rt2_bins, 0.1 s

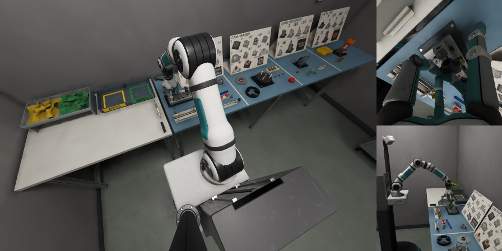R 662 7 101, 5 -5 -100, -1 -100 5, 8, tips 0 -12 133, 95 -31 143, 6 10 133, -7 10 133, -89 -29 145. Base. Camera 4 161 783, 46 -20 -87, -39 -92 0

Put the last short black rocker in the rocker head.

0 128 128 126 128 129 128 255 128 128 128 128 128 128 128 128 128 128 128 128 128 128 128 128 128 128
